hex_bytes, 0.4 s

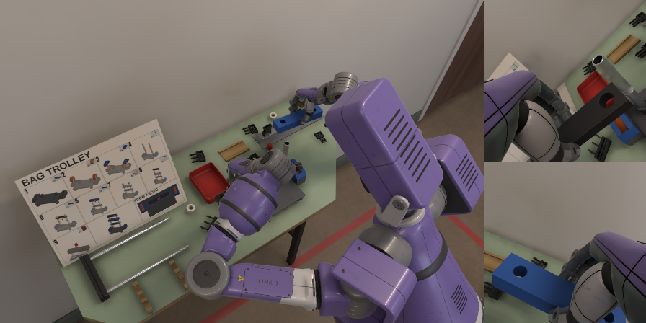R 219 1019 987, -18 98 -10, -49 0 87, 32, tips 15 23 124, 23 70 125, 6 69 125, -10 43 55. L 28 999 683, -17 98 -12, 57 0 -82, 26, tips 15 -27 124, 23 -68 125, 7 -68 125, -10 -43 56. Base. Camera 1223, 3 79 61, 100 -3 0

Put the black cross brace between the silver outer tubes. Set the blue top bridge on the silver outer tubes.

8048017F4800800800D28800800800800800800800800800800800800ACE6C34FD800800800E16800800800800800800800800800800800800800800800
